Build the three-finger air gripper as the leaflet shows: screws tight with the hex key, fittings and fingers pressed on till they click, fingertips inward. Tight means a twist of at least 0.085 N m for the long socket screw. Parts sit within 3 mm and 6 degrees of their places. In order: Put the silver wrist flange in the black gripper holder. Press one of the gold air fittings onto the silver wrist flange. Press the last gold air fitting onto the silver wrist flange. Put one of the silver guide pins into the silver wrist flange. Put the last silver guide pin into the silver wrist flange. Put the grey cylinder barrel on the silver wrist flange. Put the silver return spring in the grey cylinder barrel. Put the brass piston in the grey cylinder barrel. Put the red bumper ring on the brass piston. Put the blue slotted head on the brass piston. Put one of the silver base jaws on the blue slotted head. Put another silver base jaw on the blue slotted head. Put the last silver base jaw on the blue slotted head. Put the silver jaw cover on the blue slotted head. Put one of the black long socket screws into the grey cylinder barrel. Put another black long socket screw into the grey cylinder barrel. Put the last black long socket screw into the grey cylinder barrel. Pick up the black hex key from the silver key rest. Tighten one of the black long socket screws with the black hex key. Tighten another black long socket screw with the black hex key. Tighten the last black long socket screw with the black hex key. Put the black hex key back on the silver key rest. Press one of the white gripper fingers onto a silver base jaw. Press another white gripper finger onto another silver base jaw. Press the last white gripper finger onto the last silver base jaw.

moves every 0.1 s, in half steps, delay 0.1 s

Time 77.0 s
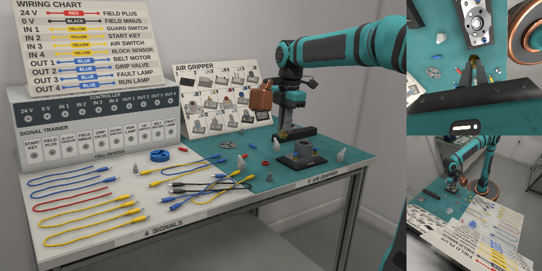C520 R572589513499600500550500413011

R579520516
R546524508
R520518505
hold
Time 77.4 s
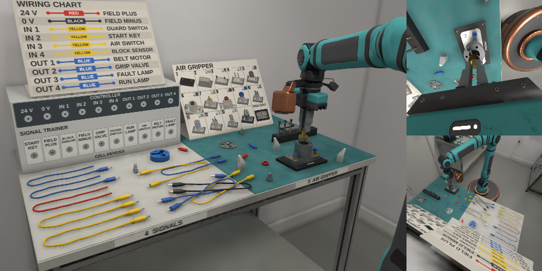C520 R584592516500600500551500414011

R502502500
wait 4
R498498498
hold
hold
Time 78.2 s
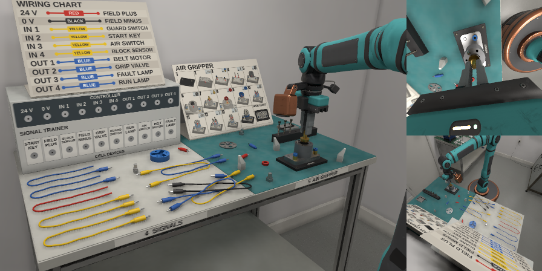C520 R585594516500600500551500414011

hold
R500502496502500498500
R498506496
R498508496
R500508498
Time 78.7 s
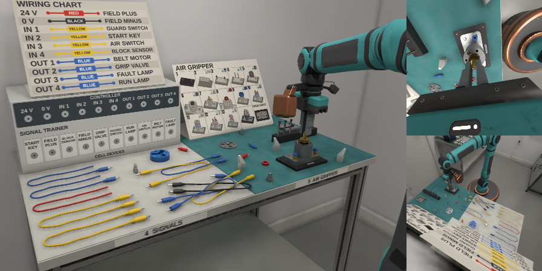C520 R585595516501600500551500414011

R500508498
R502508498
hold
hold
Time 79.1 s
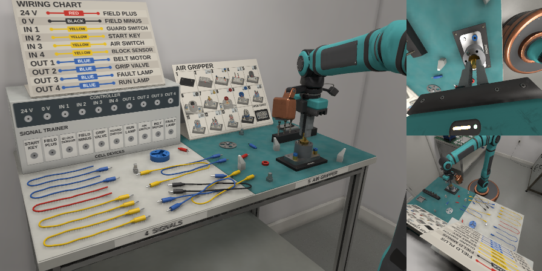C520 R585597516501600501551500414011

hold
hold
R500504498
R500512498498502502500
R500520498
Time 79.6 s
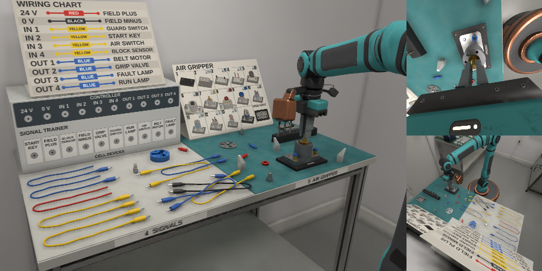C520 R585598516501600500551500414011

R500522500
R500518500
R500510498502500500514
R500504498502500500509
